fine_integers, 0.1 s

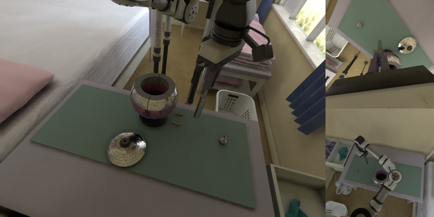R 727 155 344, 0 1 -100, 84 -54 0, 7. Base. Camera 1069 97 604, -64 -12 -76, -26 96 7
72711,15509,34355,-27535,-14980,-64,726,0,0,0

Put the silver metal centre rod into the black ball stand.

71976,14213,36172,-26127,-17326,-50,0,1,-10,1
